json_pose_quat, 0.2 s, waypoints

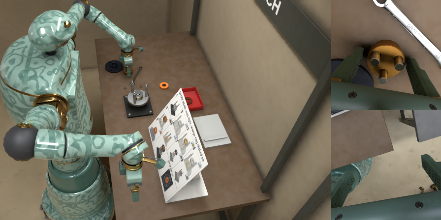R 330 -465 319, 1 0 -100, 0 -100 0, 110. L 337 458 19, -1 0 -100, 9 -100 0, 71. Base. Camera 322 -1011 1290, 12 66 -74, 99 -12 5
{"right": {"position": [0.330, -0.465, 0.319], "rotation": [0.001, 1.000, 0.001, 0.003], "gripper": 0.110}, "left": {"position": [0.337, 0.458, 0.019], "rotation": [0.001, 0.999, 0.044, -0.003], "gripper": 0.071}, "base": [0.000, 0.000, 0.000]}

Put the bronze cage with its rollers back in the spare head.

{"left": {"position": [0.337, 0.457, 0.018], "rotation": [0.000, 0.999, 0.045, -0.002], "gripper": 0.031}}
